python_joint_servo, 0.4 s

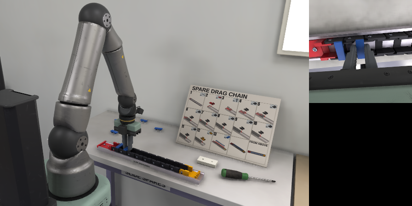R joints -2 18 1 137 -1 25 5, 378 14 46, 0 0 -100, -3 -100 0, 15. Torso joints 530. Base. Camera -469 -567 603, 83 45 -32, 48 -88 2
arm.servo_j([-0.029, 0.316, 0.014, 2.394, -0.009, 0.435, 0.082])
arm.gripper.move(0.015)
torso.move(0.530)
base.move(0.000, 0.000, 0.000)

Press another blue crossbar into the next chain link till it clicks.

arm.servo_j([-0.032, 0.320, 0.014, 2.394, -0.009, 0.431, 0.084])
arm.gripper.move(0.026)
